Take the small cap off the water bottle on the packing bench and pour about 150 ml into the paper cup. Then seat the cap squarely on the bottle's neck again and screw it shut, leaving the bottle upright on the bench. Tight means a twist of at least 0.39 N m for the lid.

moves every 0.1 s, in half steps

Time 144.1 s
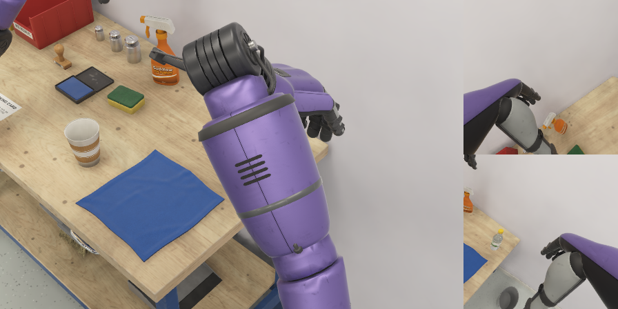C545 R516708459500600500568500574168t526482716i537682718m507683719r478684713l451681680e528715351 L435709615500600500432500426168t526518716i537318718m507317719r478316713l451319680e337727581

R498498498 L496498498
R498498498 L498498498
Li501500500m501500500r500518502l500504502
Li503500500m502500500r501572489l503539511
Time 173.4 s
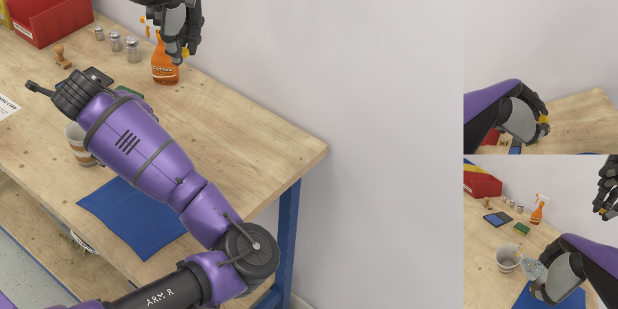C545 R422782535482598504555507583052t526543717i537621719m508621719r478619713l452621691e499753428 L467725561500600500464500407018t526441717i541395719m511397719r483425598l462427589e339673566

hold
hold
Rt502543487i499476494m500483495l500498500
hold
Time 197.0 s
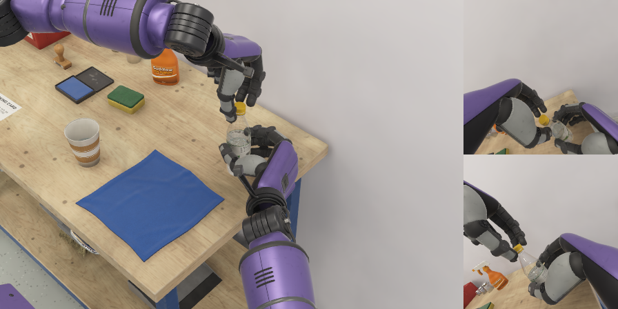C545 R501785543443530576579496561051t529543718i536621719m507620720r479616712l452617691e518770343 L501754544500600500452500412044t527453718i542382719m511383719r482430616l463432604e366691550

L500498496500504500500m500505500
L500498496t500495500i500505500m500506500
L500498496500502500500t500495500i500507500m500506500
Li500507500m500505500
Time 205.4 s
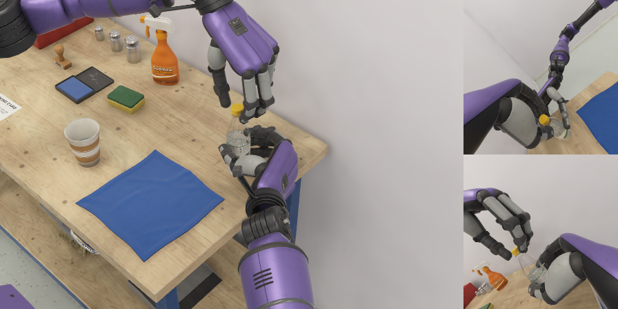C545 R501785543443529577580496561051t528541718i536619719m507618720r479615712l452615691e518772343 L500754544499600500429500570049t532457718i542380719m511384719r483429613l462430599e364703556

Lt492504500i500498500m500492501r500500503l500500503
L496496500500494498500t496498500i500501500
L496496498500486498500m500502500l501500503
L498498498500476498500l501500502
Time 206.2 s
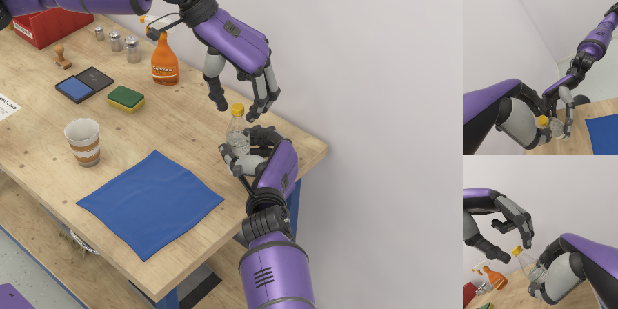C545 R501784543443530577579496561051t528541718i536619719m507618720r479615712l452615691e518771343 L500754544499600500404499527050t526456718i542380719m511380719r483430616l463431604e351695567

L498494494500448496500e486466501
L498496494500448498500
L496496496500446498500e507458478
L496496494502446498500
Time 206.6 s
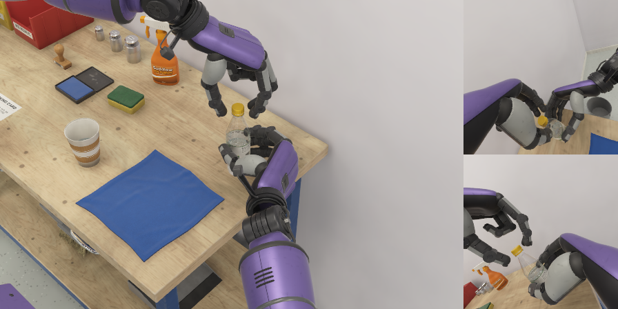C545 R501785543443530577579496561051t528541718i536619719m507618720r479615712l452615691e518771343 L500754543500600499401500485050t526456718i542380719m511380719r483430616l463431604e345682566

L498496494502446500500
L498494496502442502500
L498496498504438502500e554466433
L500498496504436504500
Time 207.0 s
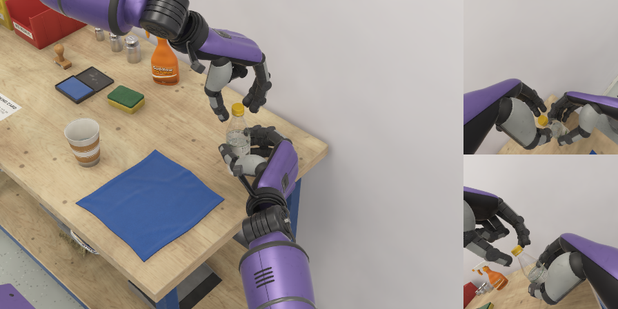C545 R501784543443530577579496561051t528541718i536619719m507618720r479615712l452615691e519770343 L500754543502600498419500442050t526456718i542380719m511380719r483430616l463431604e349669556

L500496494504440504500
L500498496504450504500e569528446
L498498498504468504500e556546471
L496502500504484504500e541548486
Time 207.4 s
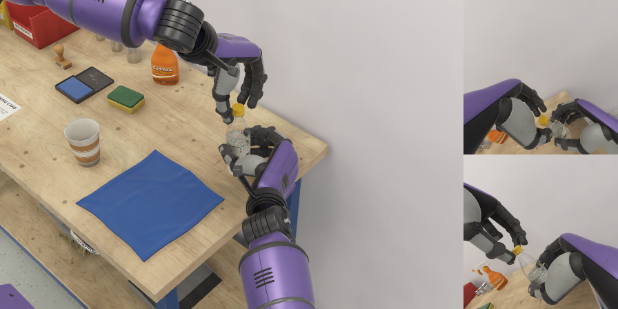C545 R501784543443530577579496561051t528541718i536619719m507618720r479615712l452615691e518771343 L500753543502600499443500418050t526456718i542380719m511380719r483430616l463431604e358668546

L498502498
hold
hold
hold
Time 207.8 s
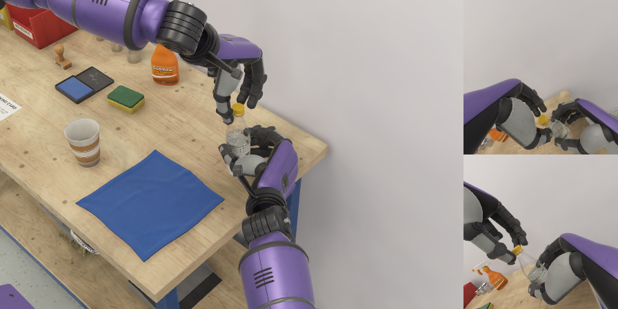C545 R501784543443530577579496561051t528541718i536619719m507618720r479615712l452615691e518771343 L500754543500600500443500418050t526456718i542380719m511380719r483430616l463431604e359670546

hold
hold
hold
hold
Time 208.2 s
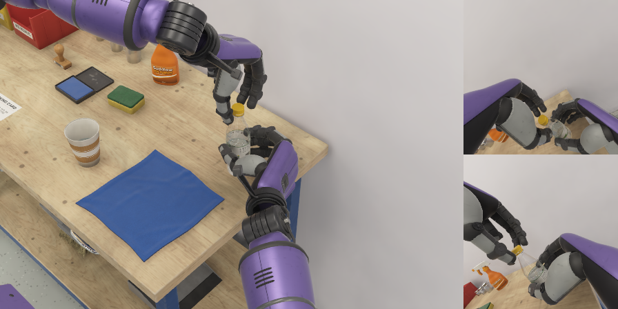C545 R501784543443530577579496561051t528541718i536619719m507618720r479615712l452615691e518771343 L500754543500600500443500418050t526456718i542380719m511380719r483430616l463431604e359670546

hold
hold
hold
hold
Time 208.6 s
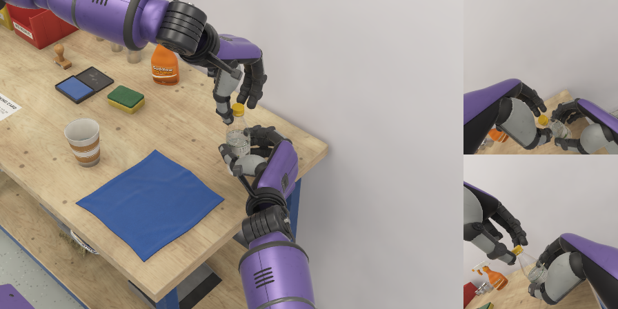C545 R501784543443530577579496561051t528541718i536619719m507618720r479615712l452615691e518771343 L500754543500600500443500418050t526456718i542380719m511380719r483430616l463431604e359670546

Lt500495500i500505500m500505500e516532503
Le518540507
L500500498500502500500t500495500i500505500m500505500
L500500500500504500500t500495500i500505500m500505500e519544509
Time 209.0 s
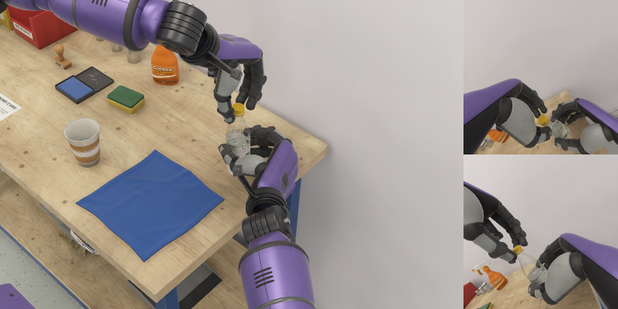C545 R501784543443530577579496561051t528541718i536619719m507618720r479615712l452615691e518771343 L500754543500600500442500418039t526451718i542385719m511385719r483430616l463431604e360672547

Lt500496500i500505500m500505500e517548511
L498502500500502500500t500496500i500505500m500505500
Lt500495500i500505500m500505500
Li500505500m500505500
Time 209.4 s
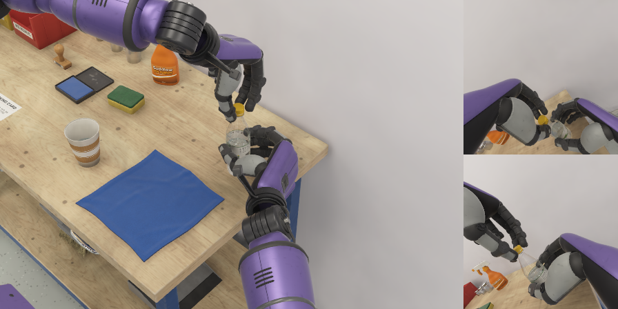C545 R501784543443530577579496561051t528541718i536619719m507618720r479615712l452615691e518771343 L500754543500600500441500419027t527445718i542392719m511391720r483430616l463431604e360676549

Lt500495500i500505500m500501500
Lt500499500i500505500
Lt499500500i500505500
Lt500492498i499503499m499505498r500500499l500500499e516532501
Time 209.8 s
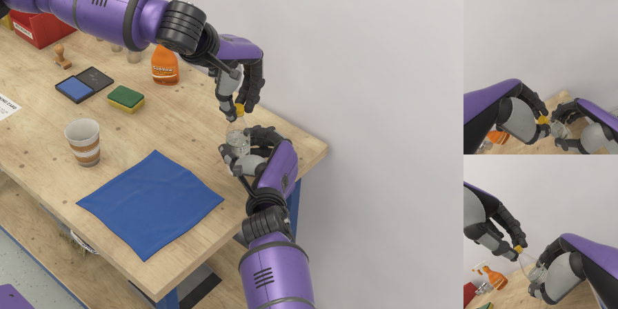C545 R501784543443530577579496561051t528541718i536619719m507618720r479615712l452615691e518771343 L500754543500600500441500419024t526445718i542396720m511391720r483430616l463431604e360675549

Lt502476493i498509496m499512495r500499495l500499496
Lt503465488i497514494m499516493r500500495l501499495e516538503
L498498498500504500500t503468489r500500495l501499496
L498498498500510500500i497515495m499516494r500500495l501499496
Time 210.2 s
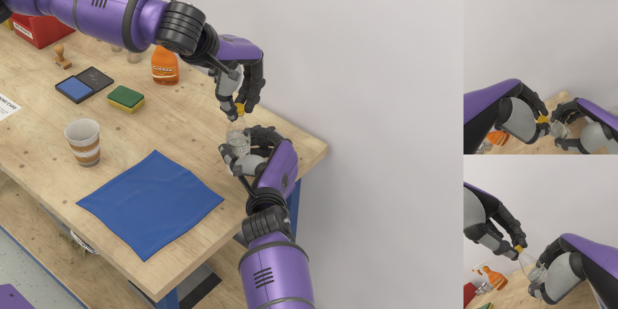C545 R501784543443530577579496561051t529541718i536619719m507618720r479615712l452615691e518771343 L501754543500600501439501421019t527440717i542397719m511393719r483430610l463430599e360678551

L496496498498514500500t503468488m499517493r500499495l501499496
L496498498498518500500r500499495l501499496
L496498498500522500500t502465487i497517494m500517493r500499495l500499496
L496496498500524500500t502461485i497519493m500519492r499499495l500499496
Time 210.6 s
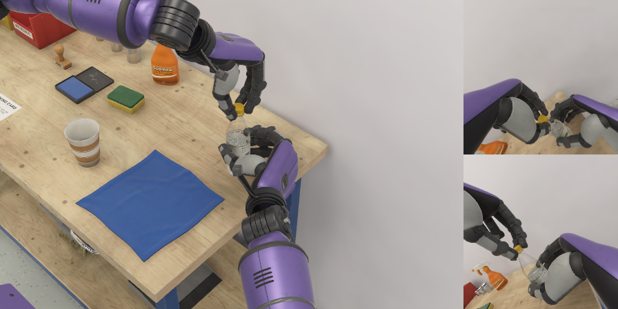C545 R501784543443530577579496561051t529541718i536619719m507618720r479615712l452615691e518771343 L500754543499600501428500430019t529440717i542396719m510394719r483429604l463429594e357680554

L498498498498524498500t502460484i496521492m500520491r499499495l500499496
L498498500498522498500i496520493r499499496l500499496
L496496498498522498500r500498497l500499497
L498496496498522498500e493528518
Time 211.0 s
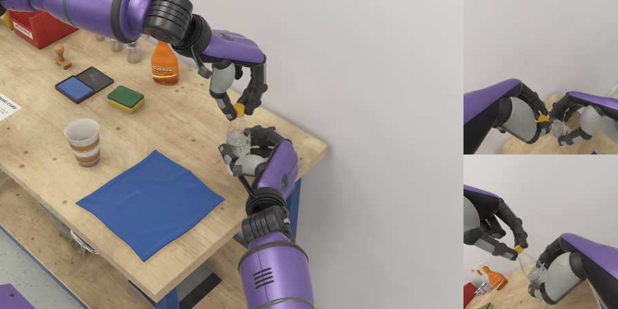C545 R501784543443530577580496560051t529541718i536619719m507618720r479615712l452615691e518771343 L500754543500600501417501444017t533439717i542395719m510395718r483427599l462427589e353682560

L498498498498520500500i496521492r500497499
L496496498498516500500
L498496498498510498500
hold
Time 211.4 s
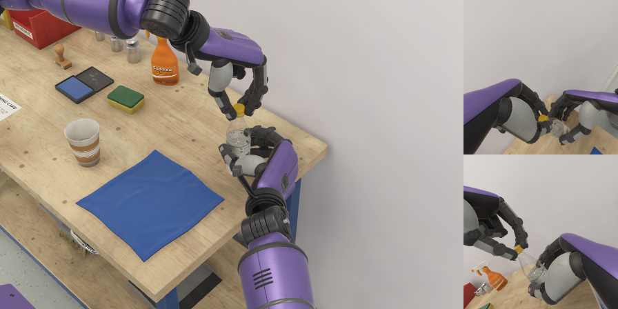C545 R501785543443530577580496560051t529541718i536619719m507618720r479615712l452615691e518771343 L500754543500600501412500453017t535439717i542395719m510397718r483425598l462427589e351684563

L498496496498502500500
hold
L498496496500502500500
hold
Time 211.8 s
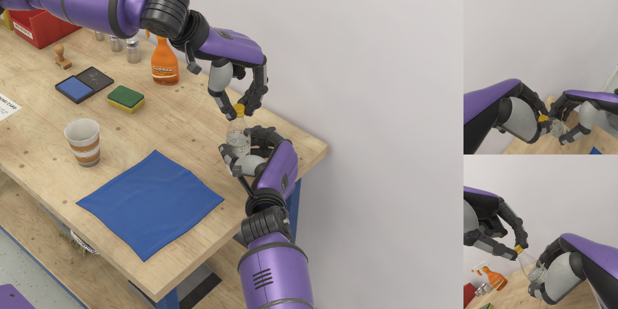C545 R501785543443530577580496560051t529541718i536619719m507618720r479615712l452615691e518772343 L500754543500600500412500453017t535439717i542395719m510397718r483425598l462427589e350684563

hold
hold
hold
hold
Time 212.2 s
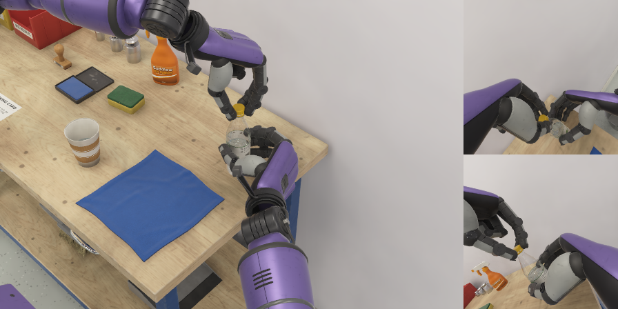C545 R501785543444530577580496560051t529541718i536619719m507618720r479615712l452615691e518772343 L500754543500600500412500453017t535439717i542395719m510397718r483425598l462427589e350684563

hold
hold
L498496496500504500500
hold
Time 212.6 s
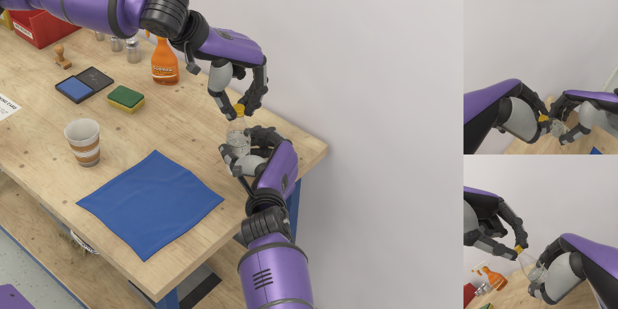C545 R501785543444530577580496560051t529541718i536619719m507618720r479615712l452615691e518772343 L500754543500600500411500454017t535439717i542395719m510397718r483425598l462427589e350684563

L498496496500506500500
L498496496500510500500
L498496496500512500500
L496496496500514500500
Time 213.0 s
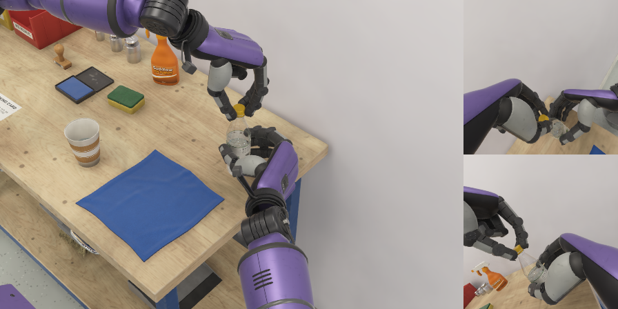C545 R501784542444530577580496560051t529541718i536619719m507618720r479615712l452615691e518772343 L500754543500600501409500459016t537439717i541395719m510397718r483425598l462427589e350685564

L496496496500514500500
L498496498498514500500
L498496496498512500500
L496496496498510500500
